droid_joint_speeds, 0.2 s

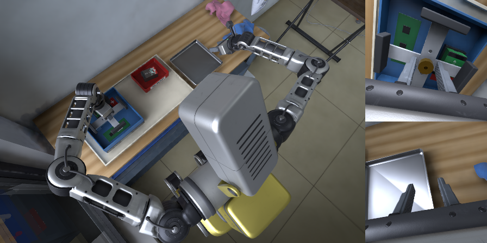R joints 73 81 -85 97 -105 40 17, 525 -444 892, 64 5 -77, 9 -100 1, 48. L joints 106 30 -120 76 -71 74 141, 536 197 909, 0 0 -100, 98 20 0, 39. Torso joints 372. Base. Camera 112 178 1746, 22 -25 -94, -63 -78 6

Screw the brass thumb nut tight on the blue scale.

[0.00, 0.00, 0.00, 0.00, 0.00, 0.00, 0.00, 0.57, 0.02, -0.01, -0.03, 0.00, 0.02, -0.02, 0.57, 1.00, 0.000, 0.000, 0.000, 0.00]
